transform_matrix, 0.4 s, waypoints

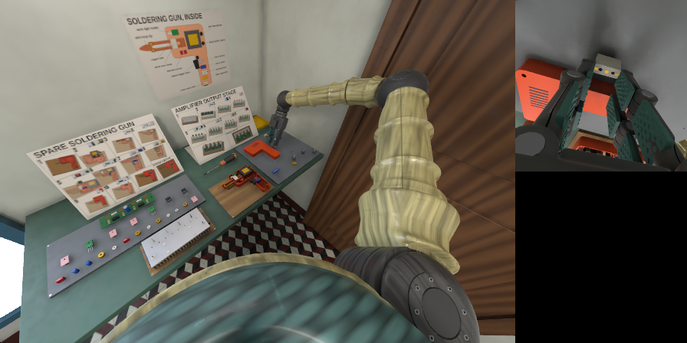R 795 -467 853, -14 34 -93, -93 -36 1, 26. Base. Head -27 47. Camera 122 -37 1454, 61 -30 -73, -45 -89 0
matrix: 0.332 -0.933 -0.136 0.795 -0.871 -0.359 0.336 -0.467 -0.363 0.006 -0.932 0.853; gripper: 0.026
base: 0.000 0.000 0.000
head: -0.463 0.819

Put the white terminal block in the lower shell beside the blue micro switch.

matrix: 0.518 -0.832 -0.198 0.758 -0.777 -0.554 0.298 -0.439 -0.358 -0.001 -0.934 0.908; gripper: 0.020
head: -0.460 0.818
